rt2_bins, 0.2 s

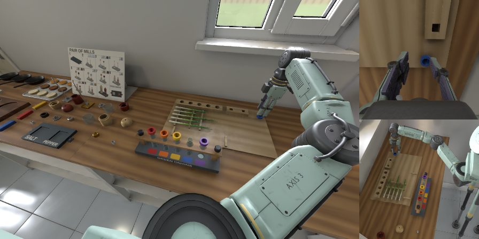R 817 -271 86, -1 1 -100, 100 0 -1, 44. Base. Camera 235 20 500, 68 18 -71, 25 -97 0

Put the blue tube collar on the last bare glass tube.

0 138 116 122 128 128 128 161 128 128 128
